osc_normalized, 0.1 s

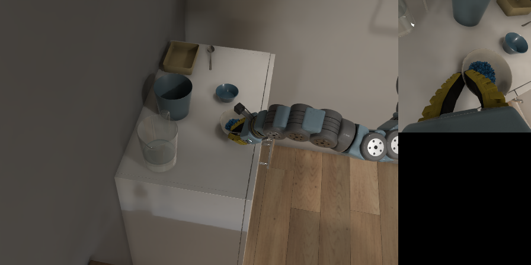R 216 530 33, 55 40 -74, 80 -49 34, 1. Base. Camera -764 836 1158, 66 -13 -74, -19 -98 0

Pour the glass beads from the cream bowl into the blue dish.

[0.003, -0.001, 0.043, 0.000, 0.000, 0.000, 1.00, 0.000, 0.000, 0.000]
